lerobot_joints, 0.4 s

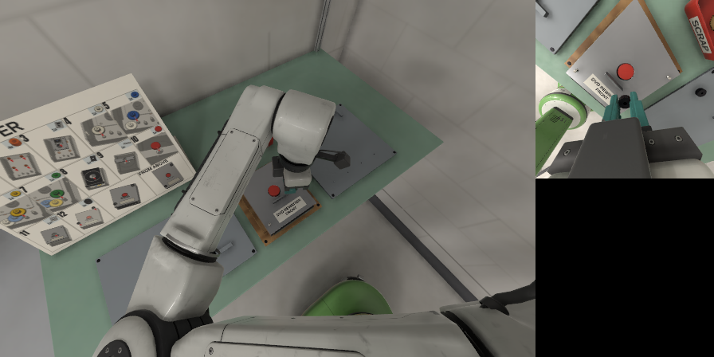R joints -69 66 98 128 -66 -99 -120, 626 2 95, 0 0 -100, 87 -49 0, 21. Torso joints 509. Base. Head -34 64. Camera 493 160 540, 36 -25 -90, -57 -82 0
{"j1.pos": -68.7, "j2.pos": 65.7, "j3.pos": 98.2, "j4.pos": 128.5, "j5.pos": -65.9, "j6.pos": -98.9, "j7.pos": -120.1, "grip.pos": 22, "t1.pos": 508.8, "forward.pos": 0.0, "left.pos": 0.0, "turn_left.pos": 0.0, "pan.pos": -34.5, "tilt.pos": 64.1}

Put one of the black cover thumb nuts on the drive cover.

{"j1.pos": -77.7, "j2.pos": 68.7, "j3.pos": 100.1, "j4.pos": 131.3, "j5.pos": -67.4, "j6.pos": -96.8, "j7.pos": -131.2, "grip.pos": 17, "t1.pos": 506.5, "forward.pos": 0.0, "left.pos": 0.0, "turn_left.pos": 0.0, "pan.pos": -34.5, "tilt.pos": 64.1}
